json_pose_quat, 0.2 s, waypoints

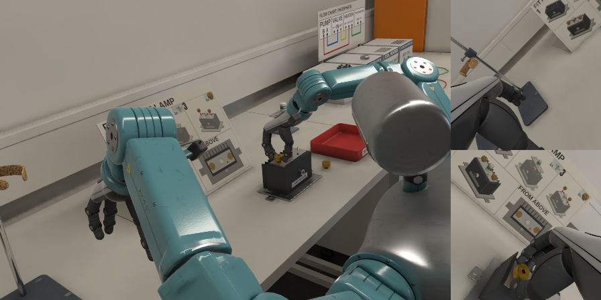R 566 -188 110, 0 0 -100, 100 -4 0, 23, tips 16 28 124, 24 66 125, 6 67 125. L 428 398 233, 0 0 -100, -100 0 0, 96, tips 15 12 123, 21 -106 124, 4 -106 125. Base. Camera -86 704 603, 64 -67 -39, -75 -65 -10
{"right": {"position": [0.566, -0.188, 0.110], "rotation": [0.001, -0.722, -0.692, -0.001], "gripper": 0.023, "thumb": [0.016, 0.028, 0.124], "index": [0.024, 0.066, 0.125], "middle": [0.006, 0.067, 0.125]}, "left": {"position": [0.428, 0.398, 0.233], "rotation": [0.001, -0.707, 0.707, 0.000], "gripper": 0.096, "thumb": [0.015, 0.012, 0.123], "index": [0.021, -0.106, 0.124], "middle": [0.004, -0.106, 0.125]}, "base": [0.000, 0.000, 0.000]}

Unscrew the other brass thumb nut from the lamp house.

{"right": {"position": [0.567, -0.189, 0.109], "rotation": [0.001, -0.868, -0.496, -0.001], "gripper": 0.020, "thumb": [0.015, 0.031, 0.124], "index": [0.024, 0.063, 0.125], "middle": [0.007, 0.064, 0.125]}, "left": {"position": [0.429, 0.398, 0.232], "rotation": [0.000, -0.707, 0.707, 0.000]}}
